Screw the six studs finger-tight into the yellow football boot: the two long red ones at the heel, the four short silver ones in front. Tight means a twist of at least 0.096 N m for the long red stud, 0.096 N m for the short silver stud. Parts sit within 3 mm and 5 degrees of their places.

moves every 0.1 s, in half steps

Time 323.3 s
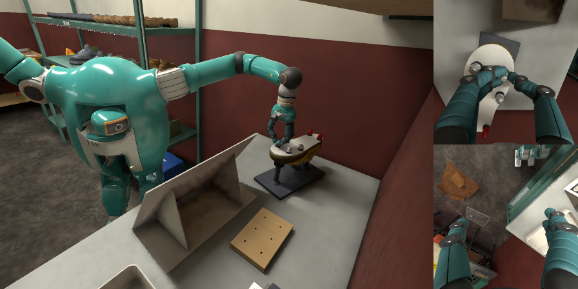C530 R333534359500600500600500508126t500425646i512574647m488574647e303496424 L563601431500600499427500569004t500512644i512494644m488488646e528544497

hold
Li500502500m500518491
L500500500500500500500
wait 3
Lt500483491
L503498500502496499500t500491497i500501500m500509497
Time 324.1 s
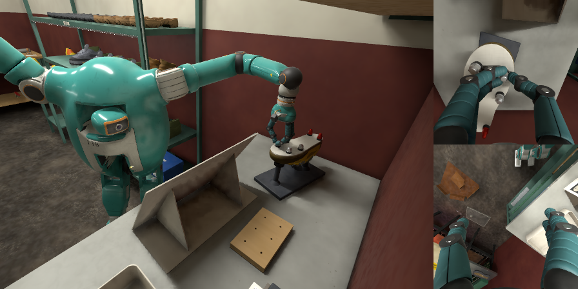C530 R333534359500600500600500508126t500425646i512574647m488574647e303496424 L563601431500600499427500568004t500512644i512494644m488488646e528544497

L506498501502488499500t500501500i500499500m500500501
L505498503502466499500t500502500i500498500m500498500
L504500502502442499500t500502499i500496500m500497499
L504500502500416500500t500503499i500494500m500496499e500496497
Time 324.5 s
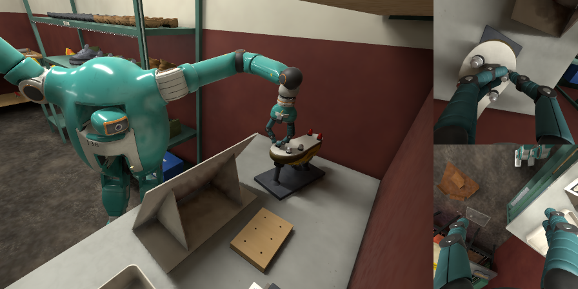C530 R333534359500600500600500508126t500425646i512574647m488574647e303496424 L563601430500600500409500541008t500515645i512494643m488485646e528542496

L505498503500394500500t500507500i500486502m500493500
L504498505500386500500t500508501i500483503e499492498
L501500504500384500500t500505501i500483503
L500500500500384500500i500491502e499490498
